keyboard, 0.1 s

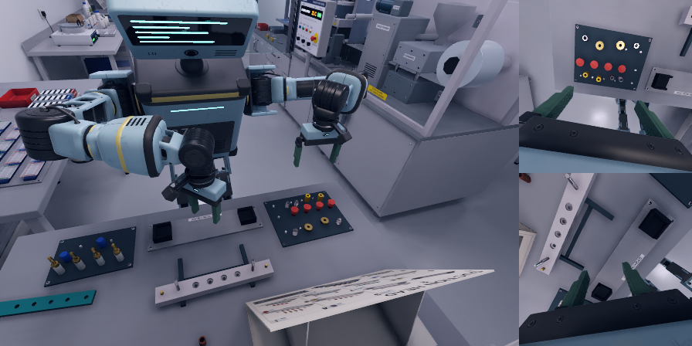R -116 513 445, 0 100 0, -89 0 46, 60. L 197 446 618, 0 100 1, -97 0 -22, 110. Base. Camera 657, 4 63 77, 100 -6 0

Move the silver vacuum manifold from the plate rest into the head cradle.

R> d4 f1 s12 e4
